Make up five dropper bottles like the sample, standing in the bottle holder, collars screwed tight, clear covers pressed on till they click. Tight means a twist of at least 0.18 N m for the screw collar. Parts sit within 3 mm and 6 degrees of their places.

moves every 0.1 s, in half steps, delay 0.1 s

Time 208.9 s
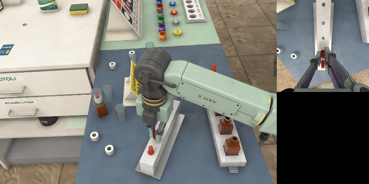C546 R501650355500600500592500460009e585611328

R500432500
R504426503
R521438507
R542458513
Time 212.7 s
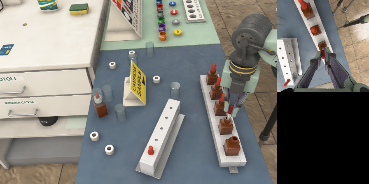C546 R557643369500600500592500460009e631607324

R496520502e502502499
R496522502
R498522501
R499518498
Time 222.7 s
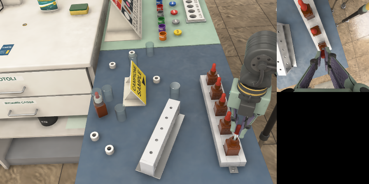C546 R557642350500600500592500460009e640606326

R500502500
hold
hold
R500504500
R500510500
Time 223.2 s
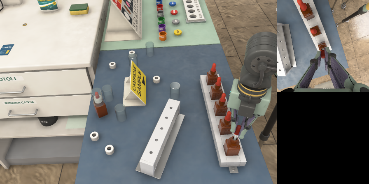C546 R557643350500600500592500460009e640607326

R499516498
R499522498
R499522498
R499522498
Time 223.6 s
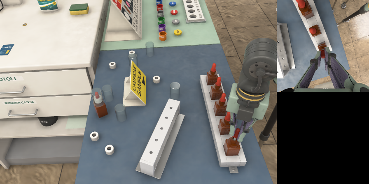C546 R556647350500600500592500460009e640608325

R500518500
R499512503
R498506501e504498503
R500502500e504496503
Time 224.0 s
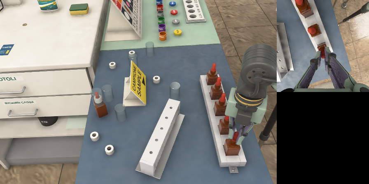C546 R556650350500600500592500460009e640610325

hold
hold
R500502500500500500516
hold
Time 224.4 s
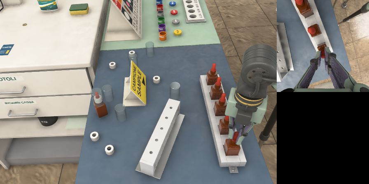C546 R556650350500600500592500460009e640610325

hold
hold
hold
hold
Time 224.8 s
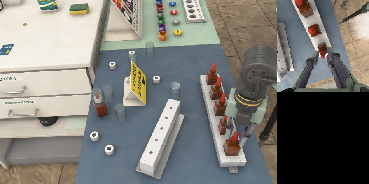C546 R556650350500600500592500460026e640610325

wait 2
R500486500
R498468501
R492450502500496500500
R483444502500490500500
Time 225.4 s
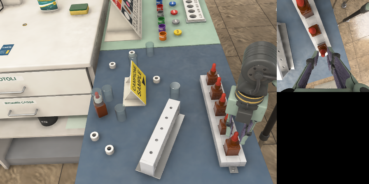C546 R556647350500600500592500460026e640608325

R466462503500480500500
R450486502500468500500e451480500
R442498504500462500500e441494493
R441500507500462500506e438500492
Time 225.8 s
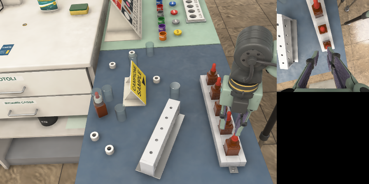C546 R549639351500600500597500474026e633602326

R444502508500462500500e443494497
R443504506499462503500e445496498
R443504506499464503500e445502498
R445502505500464500500e445504500
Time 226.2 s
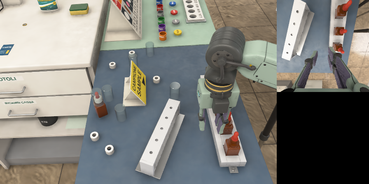C546 R536639352500600500600500503032e619601325

R443500506500462500500e441506502
R441502507498462501505e445498507
R442502509499464503500e449496509
R441502507499462503500e446502509
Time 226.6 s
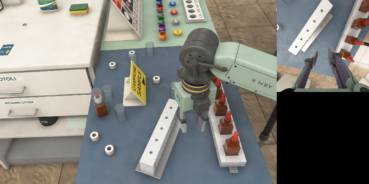C546 R524639353501600500595499531032e606602326

R443504506498462501500e444510508
R443504506500464500500
R439502508501464502500
R441502507499464503505
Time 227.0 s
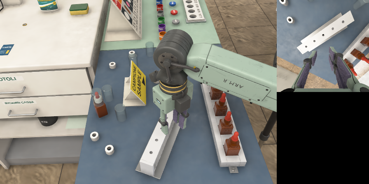C546 R511640354501600500582500557037e594602328

R441502507498462501500
R443502506500462500506
R441500507501462502500
R440500505499464503500
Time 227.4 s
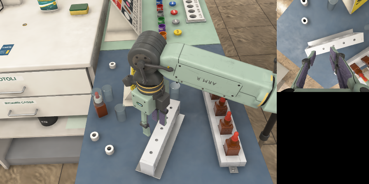C546 R498640356501600500563499578045e582600333

R442504504498464501500
R443508506498464501500
R442512504499464503500
R441516502499462503500
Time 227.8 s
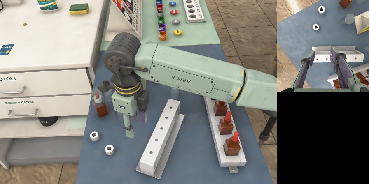C546 R485641357501600500539500592046e571600340

R445522505498462501500
R444528508498464501500
R447532506499464503500
R452536506501464502500
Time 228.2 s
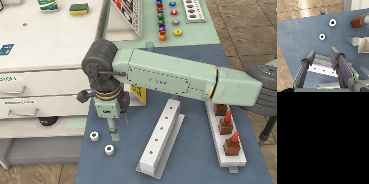C546 R474645358501600500514500599046e560603348

R462542503500468500500
R474550502498474501500
R487548497499484503500
R498536496501492502500
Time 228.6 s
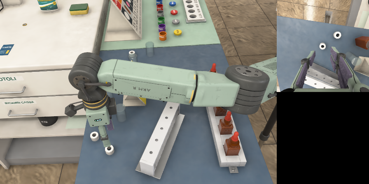C546 R464655359501600500486500599046e552608352

R501520497
hold
hold
hold
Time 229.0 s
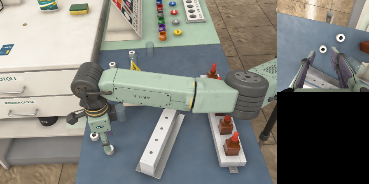C546 R463660358500600500483500599046e553610351

R500508500500500500496
R500516500
R500526500
R498530501
R498536501
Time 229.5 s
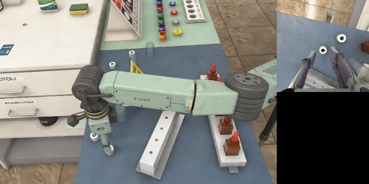C546 R463662358500600500483500599042e553612350

R500536500
R502526499
R500518500
R498510501
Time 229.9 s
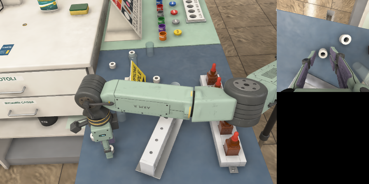C546 R463670358501600500483500599042e553615349

hold
hold
R502498499500500500482
hold
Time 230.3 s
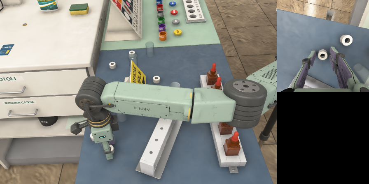C546 R463672358500600500483500599042e553615349

hold
hold
hold
R499500498500500500497
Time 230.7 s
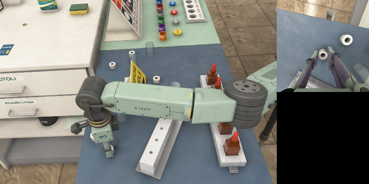C546 R463672358500600500483500599026e553615349

hold
hold
hold
R499484503500496500500
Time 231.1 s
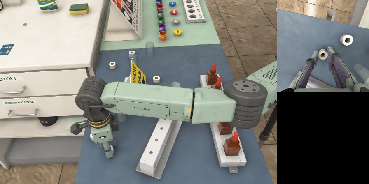C546 R463672358500600500483500599025e553615349

R499466503500490500500
R498446501498484501500
R499432498500480500500
R505418497500474500500
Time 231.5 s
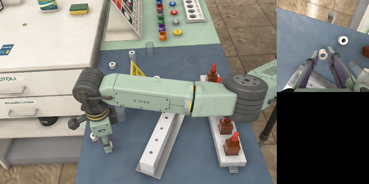C546 R463663358500600500474500597025e553612350

R514416497500470500500
R532430498500466500500
R550446498500464500500
R562464494499464498500
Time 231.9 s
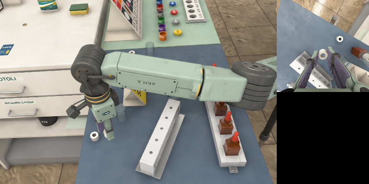C546 R468646358500600500452500588025e555604352

R568474493501464497500e558478460
R572478493502462499500e561488457
R573478495502462499500e565488459
R572482496501464497500e558496460
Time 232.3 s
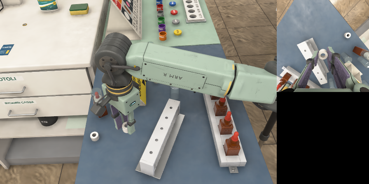C546 R483640357500600500429500571025e569598343

R571486494501464497500e558500463
R567492492502464499500e561496470
R565494492502464499500e557502472
R564496493501464497500e550512471
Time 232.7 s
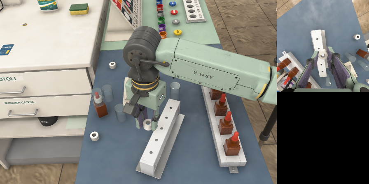C546 R498637355499600500413500549025e582596336

R563498492501462497500e552508474
R561502492501464497500e548516474
R561504492501464497500e548520476
R562504494502462499500e550516480
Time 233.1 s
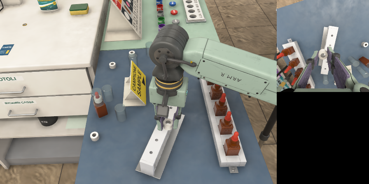C546 R512637354500600500403500523025e594599330

R559500498500464500500e552510483
R561498497499464498500e551510486
R560498495501464497500e552508488
R559498493502464499500e556500492
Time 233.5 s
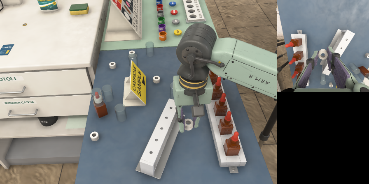C546 R523637354500600500400500499025e606601326

R562496494502464499500e561496497
R560498495501464497500e556506497
R559500493501462497500e555506500
R557500494500464500500e560498504
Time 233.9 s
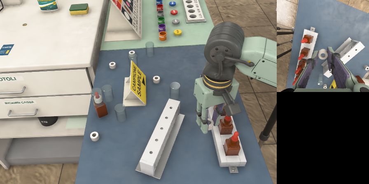C546 R538636352500600500405500468025e619602325

R559500493500464500500e563494507
R562500494501464497500e561504506
R557502494501464497500e556512506
R544508494502468499500e546508508
